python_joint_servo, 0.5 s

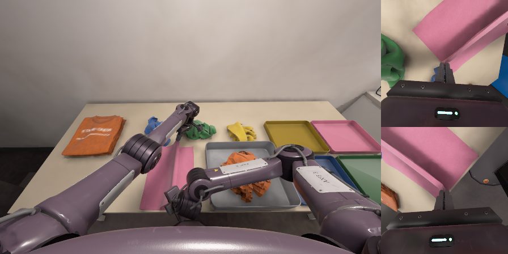R joints 55 19 -103 116 -52 -52 39, 258 73 109, 21 37 -91, -77 -51 -39, 2. L joints 57 -15 -25 17 -13 -95 -93, 588 62 107, -21 37 -91, -72 56 40, 2. Torso joints 851. Base. Head 0 50. Camera 132 -16 761, 64 1 -77, 0 -100 -1
right.servo_j([0.960, 0.331, -1.793, 2.024, -0.900, -0.910, 0.683])
right.gripper.move(0.002)
left.servo_j([0.991, -0.265, -0.434, 0.304, -0.232, -1.659, -1.617])
left.gripper.move(0.002)
torso.move(0.851)
base.move(0.000, 0.000, 0.000)
head.move(0.001, 0.874)

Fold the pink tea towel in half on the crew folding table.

right.servo_j([0.957, 0.323, -1.790, 2.019, -0.907, -0.911, 0.689])
right.gripper.move(0.000)
left.servo_j([0.991, -0.264, -0.435, 0.305, -0.232, -1.659, -1.616])
left.gripper.move(0.000)
